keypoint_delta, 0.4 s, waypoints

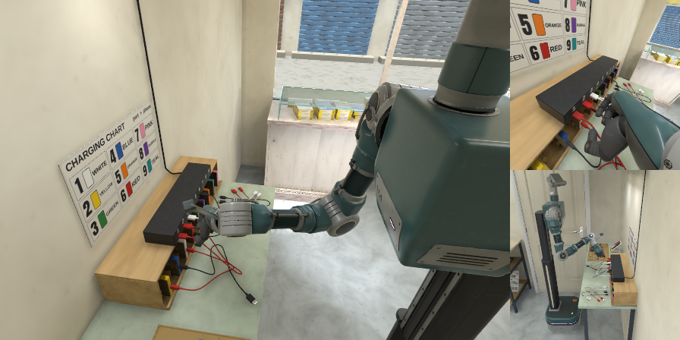R -143 579 562, -48 88 1, -8 -5 100, 14, tips 17 27 107, 17 68 108, 6 43 74, -10 40 66, -21 39 60. Base. Camera 731, 2 54 84, 100 -3 0

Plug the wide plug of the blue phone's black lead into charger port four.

R509487499546515481509508477t500500500i500501500m500500500r500500500l500500500 B500500500
